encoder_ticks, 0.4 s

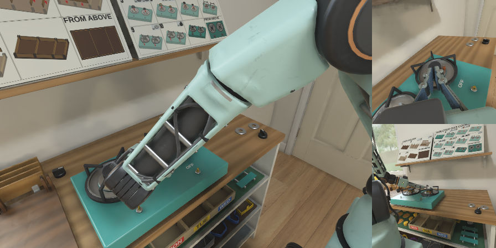R joints -59 35 -15 109 -66 65 138, 526 161 906, 63 -65 -43, -72 -70 0, 6. Torso joints 231. Base. Camera 101 426 1291, 66 -53 -53, -64 -77 -2
1379,2445,1880,3287,1294,2788,3617,6,231,0,0,2048

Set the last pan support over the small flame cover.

1377,2468,1880,3287,1289,2781,3639,0,231,0,0,2048
